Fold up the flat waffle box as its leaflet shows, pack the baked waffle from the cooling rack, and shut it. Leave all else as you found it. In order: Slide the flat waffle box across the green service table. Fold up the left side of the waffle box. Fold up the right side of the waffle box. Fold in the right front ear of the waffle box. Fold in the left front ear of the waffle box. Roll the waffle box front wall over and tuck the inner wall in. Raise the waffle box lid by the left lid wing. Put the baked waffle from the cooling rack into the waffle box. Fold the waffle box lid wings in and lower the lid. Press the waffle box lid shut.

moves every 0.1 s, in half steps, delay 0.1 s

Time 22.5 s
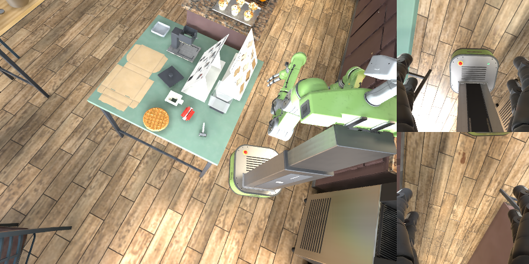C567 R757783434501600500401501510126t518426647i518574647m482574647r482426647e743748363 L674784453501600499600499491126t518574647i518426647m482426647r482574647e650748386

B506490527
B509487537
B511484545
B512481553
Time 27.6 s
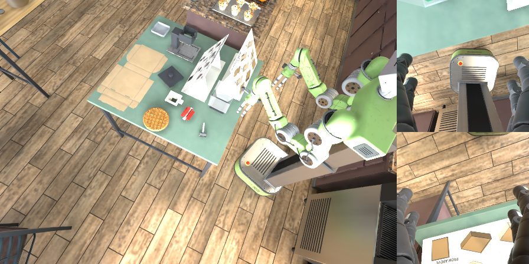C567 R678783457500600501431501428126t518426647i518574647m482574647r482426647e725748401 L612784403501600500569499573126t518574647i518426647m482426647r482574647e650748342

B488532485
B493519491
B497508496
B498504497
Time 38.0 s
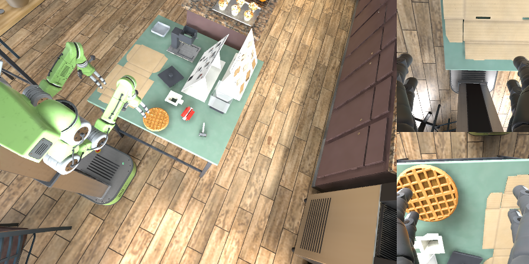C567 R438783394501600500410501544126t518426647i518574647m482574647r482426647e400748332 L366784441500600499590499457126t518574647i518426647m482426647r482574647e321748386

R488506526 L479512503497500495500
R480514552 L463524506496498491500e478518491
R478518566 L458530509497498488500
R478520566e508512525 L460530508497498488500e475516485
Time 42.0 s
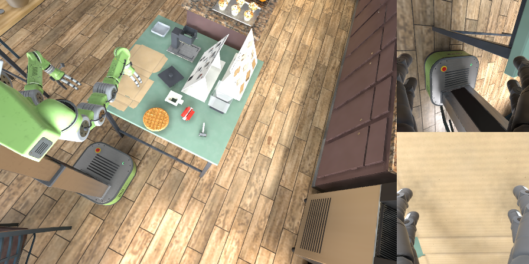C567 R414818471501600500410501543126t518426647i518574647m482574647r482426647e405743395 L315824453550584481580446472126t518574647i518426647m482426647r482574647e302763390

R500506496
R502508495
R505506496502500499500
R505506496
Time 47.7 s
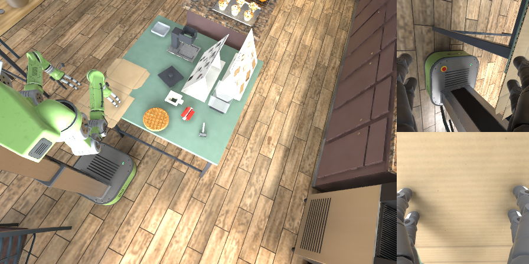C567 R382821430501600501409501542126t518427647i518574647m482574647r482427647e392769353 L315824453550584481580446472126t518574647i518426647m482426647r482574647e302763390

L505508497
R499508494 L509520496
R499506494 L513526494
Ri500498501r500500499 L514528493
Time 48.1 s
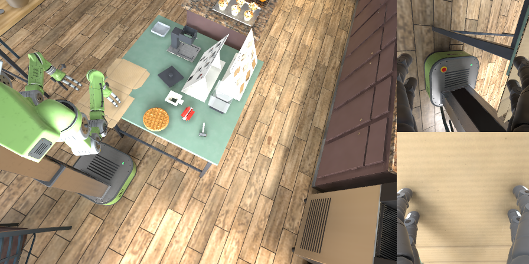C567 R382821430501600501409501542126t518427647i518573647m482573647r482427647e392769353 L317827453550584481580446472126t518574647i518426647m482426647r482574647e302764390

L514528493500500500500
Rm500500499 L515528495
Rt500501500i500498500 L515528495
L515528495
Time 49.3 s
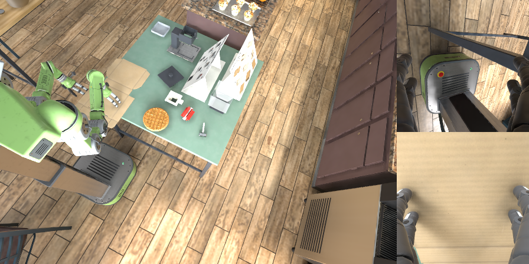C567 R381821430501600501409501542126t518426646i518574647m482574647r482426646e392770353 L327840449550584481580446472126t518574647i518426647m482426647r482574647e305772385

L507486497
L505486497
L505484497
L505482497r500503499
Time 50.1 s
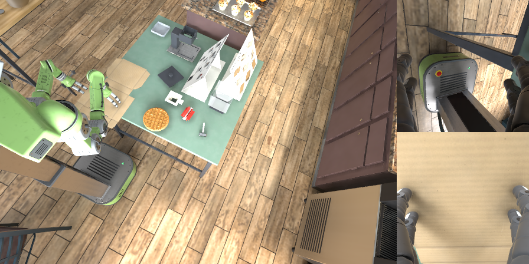C567 R381821430501600501409500542126t519426647i518573647m482574647r482426646e392770353 L329835448550585481580447471126t518572647i518426647m482426647r482570648e305771384

L502484499t500504498r500509496
L504484498
Rt500502500r500501500 L504484498r500509496
R499506494 L504484498t500503499r500509496
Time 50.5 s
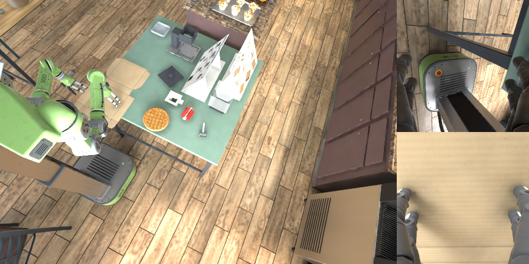C567 R382820430500600501409500542126t519426647i518574647m482574646r482426647e392770353 L329833448550585481580447472126t518573647i518426647m482426647r482571648e306771384

L504484498t500503499r500509496
L505484496r500510496
Rt499500500i500500499 L505486496
L506486495
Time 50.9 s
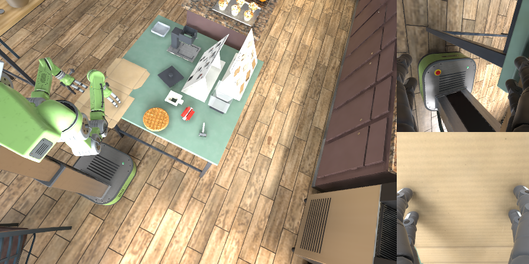C567 R382820430500600501409500542126t519427647i518574647m482574646r482426647e392770353 L329830448550585482580447472126t518576646i518426647m482426647r482573647e306770383

Lr500509495
Rr500501500 Lt500500501
L504496498
Lt500499500
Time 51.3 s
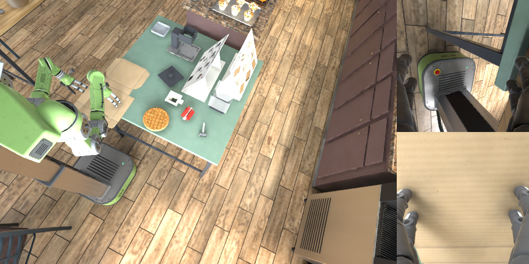C567 R382820429500600501409500542126t518427646i518574646m482574646r482426647e392770353 L330829448550585481580447471126t518576646i518426647m482426647r482573647e306770383

Ri500500501 Lt500498500
Rt500500501 Lr500510496
R499506498
R499510498t501500500
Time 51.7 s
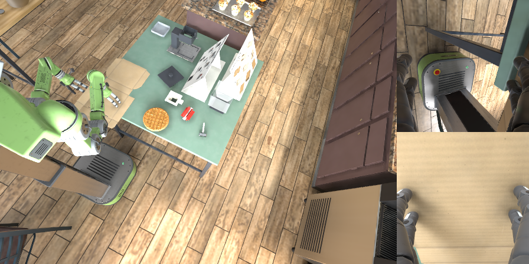C567 R382821429500600501409500542126t518426647i518574647m482574646r482426646e392770353 L330829448550584481580447471126t518574646i518426647m482426647r482574647e306770383

R500512496m500500501
hold
R500512496
hold
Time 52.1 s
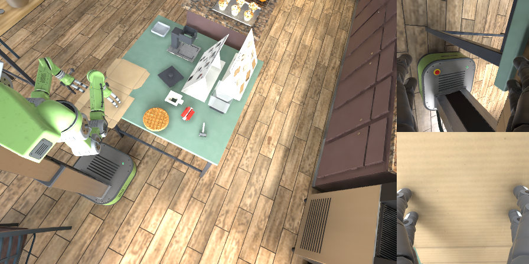C567 R382821430501600501409500542126t519426646i518574647m482574647r482426646e392770353 L330829448550585481580447472126t518574646i518426647m482426647r482574647e306770383

Lr500509495
Rt500501501
Rm500500499
Rr500502501
Lr500511495
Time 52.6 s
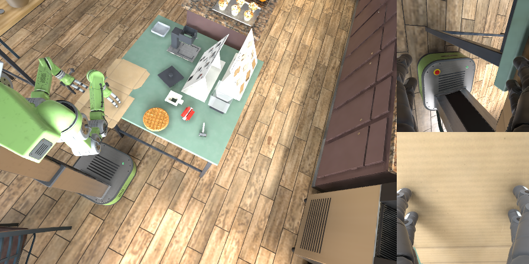C567 R381821430501600501409501542126t519425647i518574647m482574647r482425646e392770353 L330829448550585481580447471126t518574646i518426647m482426647r482573647e306770383

R500512496i500501499 L501492497
L501486497
Rt500502500r500503501 L503484496497500499500
L504482498
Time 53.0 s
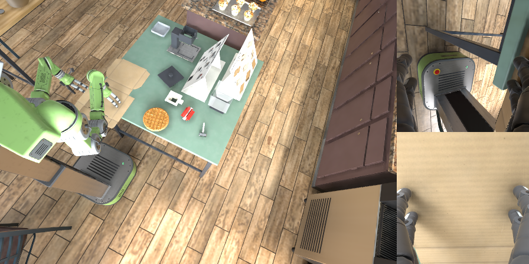C567 R381821430501600501409501542126t519425647i518574646m482574646r482425646e392770353 L330828447550585481580447472126t518574646i518426647m482426647r482574647e306770383

L507482497r500511495
L511482495
R500512496t499503501 L515484490
Rt499503502r500503502 L517486490r500514494
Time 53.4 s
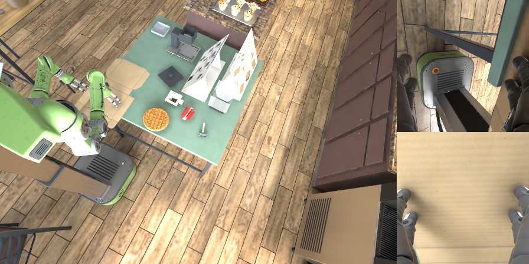C567 R381821430501600501409501542126t519425646i518574646m482574646r482425646e392770353 L331825447550585481580447472126t518574647i518426647m482426647r482571648e306769382

Rm500499501r500504502 L519488489r500515493
L521490488r500516493
L521492488r500517492
Ri500501500 L522496490r500518492
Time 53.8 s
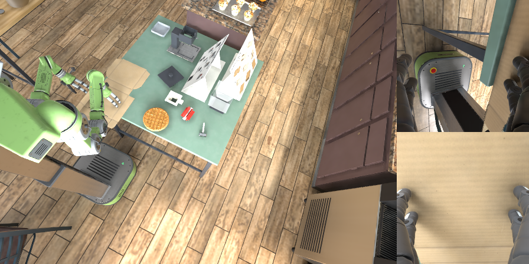C567 R381821430501600501409501542126t518425647i518574646m482574647r482425646e392770353 L334823445550585481580447472126t518574647i518426647m482426647r482570648e307769380

Rt500504501 L520498491r500518491
L518500491
L513502494
Rr500505501 L506502495r500508496
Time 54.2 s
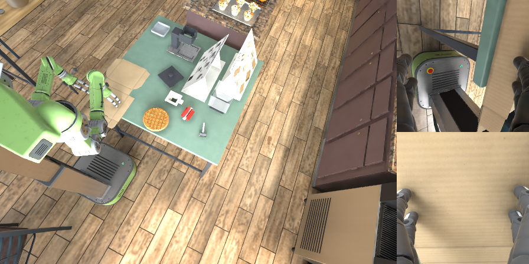C567 R381821430501600501409501542126t518426646i518574646m482574647r482426647e392770353 L338823444550584480579446472126t518574646i518426647m482426647r482582643e307769379

Lr500503499
Ri500501501 Lr500501500
Rt500504502r500504502 Lr500499501
L496504502r500498501
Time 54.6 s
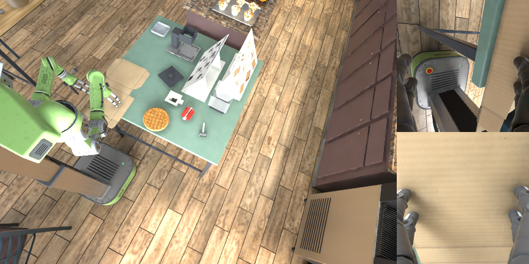C567 R381821430501600501409501542126t518426646i518575647m482574647r482426646e392770353 L338823443551584480579446472126t518574646i518426647m482426647r482582643e307769379

L486506507501498502500r500497501
L482508509502498504500r500495502
Ri500500499 L484508508r500493503
L486508507r500490505
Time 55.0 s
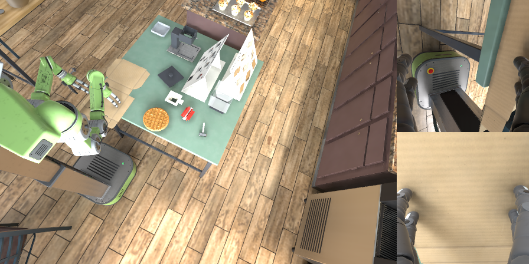C567 R382821430501600501409501542126t518426647i518574647m482574647r482426647e392770353 L336823445551584481579446472126t518574646i518426647m482426647r482584642e307769380

Rm500498500 L485510505r500487506
L488510503r500485507
Lr500482508
Lr500480508
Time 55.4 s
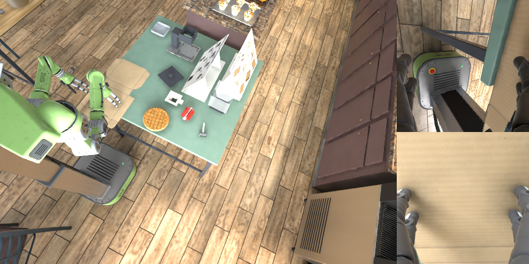C567 R381821430502600501409501542126t518426647i518574646m482574646r482426647e392770354 L333824446552583480579445472126t518574646i518426647m482426647r482585641e306769382

Rt501503501 Lr500477509
Ri500499500m500498501 Lr500475509
R500514496 L499504498r500474509
Rt500503501 L499500498503500507500r500472510
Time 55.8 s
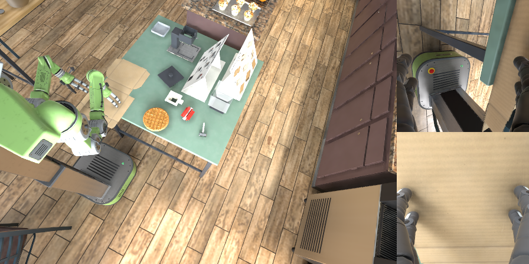C567 R381821430502600501409501542126t519426647i518574646m482574646r482426647e392770354 L333823446552583480578444473126t518574646i518426647m482426647r482582643e306769382

L499496498r500472509
L499494498504500509500r500473509
Rm500498502 L496494500r500475507
Ri500499501 L487498502r500478506
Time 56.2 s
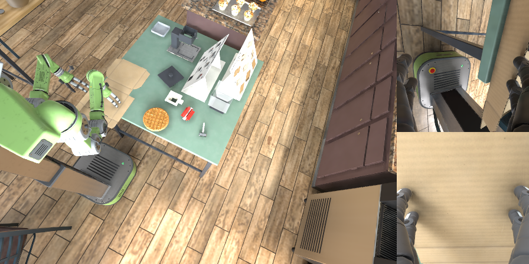C567 R381821430502600501409501542126t519426647i518574646m482574646r482426647e392770354 L332820447551584481579446472126t518574646i518426647m482426647r482570648e306768382

L489502501r500482504
Lr500489503
Lr500495501
Lr500501500
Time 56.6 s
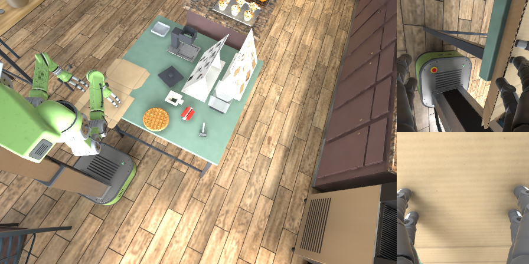C567 R381821430501600501409501542126t519425646i518574647m482574647r482426647e392770353 L331819447550584482580446472126t518574646i518426647m482426647r482558651e306767382

Rm500498500 Lr500504499
Lr500507498
Rr500503501 Lr500508498
Lr500508498
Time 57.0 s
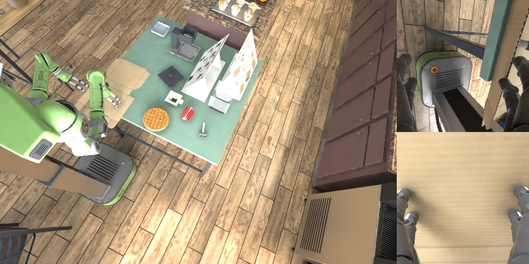C567 R381821430501600501409501542126t519425646i518574647m482574646r482426647e392770353 L331820447550585482580447472126t518574646i518426647m482426647r482565649e306767382

Lr500507498
Ri500499501 Lr500507498
Lr500506498
Lr500506497
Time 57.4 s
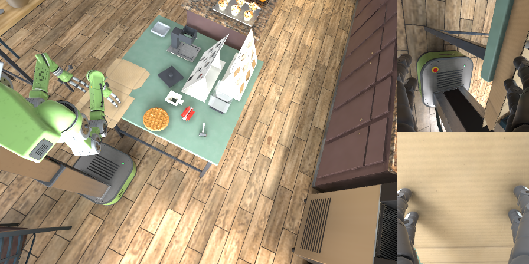C567 R381821430501600501409501542126t519425646i518574647m482574646r482426646e392770353 L331820447549585482580448472126t518574646i518426647m482426647r482571648e306768382

Rr500504501 L500500500
Lr500505498
Ri500498500
Lr500500501
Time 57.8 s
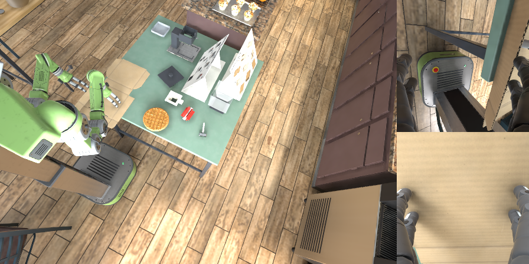C567 R381821430501600501409501542126t519426646i518574647m482574646r482426646e392770353 L331820447549585482580448471126t518574646i518426647m482426647r482576646e306768382

Rr500503502 Lr500497501
Rm500497501
L496500502
Rt500504501 L487498506499500498500
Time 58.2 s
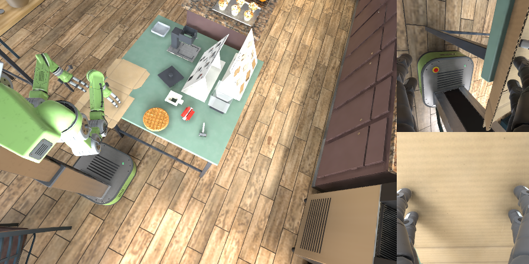C567 R381821430501600501409501542126t519425646i518574646m482574646r482426647e392770353 L331820447549585482580448471126t518574646i518426647m482426647r482574647e306768382

L478498510
L477500511497500499500
Ri500498501r500504501 L482500509
Rt499504502
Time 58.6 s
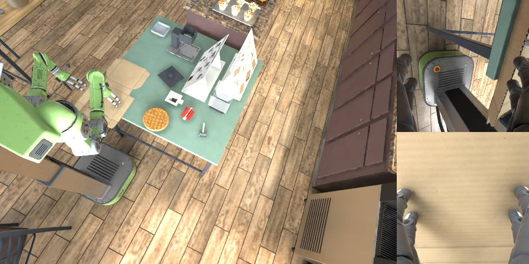C567 R381821430501600501409501542126t519425646i518574646m482574646r482426647e392770353 L327820449550585481580447472126t518574646i518426647m482426647r482574647e305767384

hold
hold
hold
R501506497t500505501i500496501m500495501r500505501 L505500497t500497500i500503500m500503500r500497500
R501498497498500501500t500507503i500489504m500489504r500511504 L509500496t500492500i500508500m500508500r500492500
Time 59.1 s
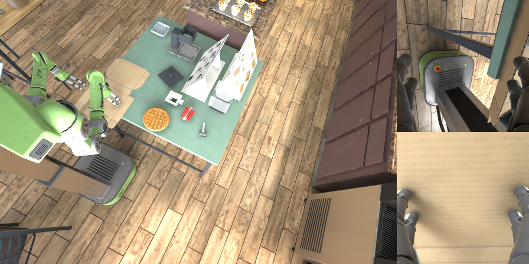C567 R381821430501600501409501542126t518426647i518574646m482574646r482426646e392770353 L326820449550585481580447472126t518574646i518426647m482426647r482574647e305766385

R503498496t500519505i500471506m500471506r500528506 L511502495t500488500i500512500m500512500r500488500
Rt500530505i500454504m500455504r500545504 L510502493t500489500i500511500m500511500r500489500
R504504494t500530503i500454501m500454501r500546501 L510500493t500492500i500511500m500511500r500489500
R505510491t500522499i500463497m500464497r500538497 L510500493t500494500i500511500m500511500r500489500
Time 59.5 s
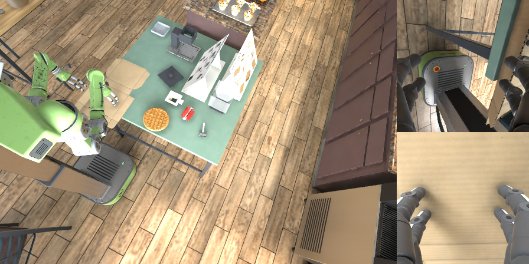C567 R382819430501600501409501542070t518454652i518540652m482538652r482457652e392769354 L328820448550585481580447472104t518560647i518440647m482440647r482560647e306767384

R505512493498500501500t500515496i500473492m500475492r500530492 L511502495t500495500i500511500m500511500r500489500
Rt500510495i500484492m500489493r500519492 L512502497501502497500t500495500i500511500m500511500r500489500
R502508495t500503496i500501497m500504497r500499497 L509502496t500493500i500511500m500511500r500489500
R502504495t500500498i500515501m500515501r500486501 L508500494t500492500i500511500m500511500r500489500
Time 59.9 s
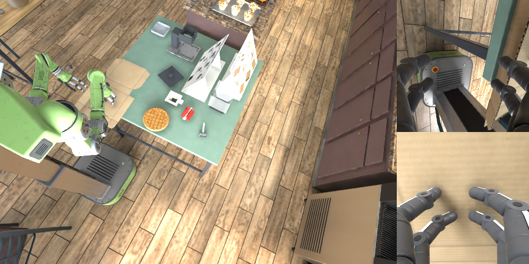C567 R383820429501600500409501543033t518466648i518515644m482515644r482485644e392769353 L330821448550584481579446471087t518554647i518452647m482452647r482548647e306767383

R502500495t500490499i500527502m500527502r500472502 L510500493t500491500i500512500m500512500r500489500
Rt501503500i500510502m500510502r500490502 L510500493t500491500i500512500m500512500r500488500
R503500496t501500500i500510501m500511501r500489501 L510502493t500491500i500512500m500512500r500488500
R505502497t501500500i500505500m500508500r500492500 L510502493t500492500i500512500m500512500r500488500
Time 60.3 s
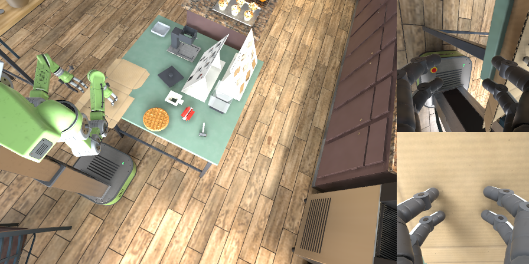C567 R383820429501600500409501542055t518464647i518535647m482534647r482466647e392770353 L332821447550584481579446471062t518544647i518465647m482465647r482535647e306768382

R505502497t500493500i500509500m500511500r500488500 L509502496t500489500i500513500m500513500r500487500
R505502496i500509500m500511500r500488500 L509500496t500495500i500506500m500506500r500494500
R503504496i500507500r500490500 L509500496t500495500i500506500m500506500r500494500
R503506496 L508500494t500495500i500506500m500506500r500494500
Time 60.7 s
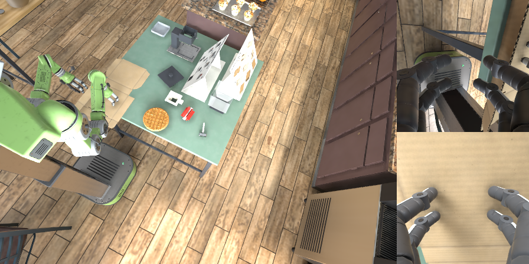C567 R384820428501600500409500542067t519459647i518542647m482545647r482457646e393770352 L334822446550584481579446471040t518534647i518477647m482477647r482523647e307768381

hold
Rm500501500 L503500496t500495500i500506500m500506500r500494500
Ri500501500m500499500r500497500 Lt500494500i500506500m500506500r500494500
Rr500498501 Lt500494500i500506500m500506500r500494500
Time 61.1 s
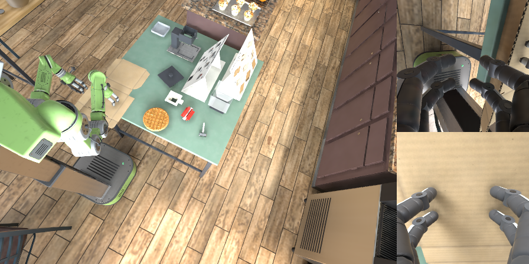C567 R384820428501600500409500542068t519459647i518543646m482545646r482456646e393770352 L335822445550584481579446471027t518527647i518484647m482484647r482516647e307769381

Rm500498500r500499501 Lt500494500i500506500m500506500r500494500
Ri500501500m500497500r500500501 Lt500494500i500506500m500506500r500494500
R501508497i500499500m500496500 Lt500494500i500506500m500506500r500494500
R501512497m500496500r500501501 Lt500494500i500506500m500506500r500494500
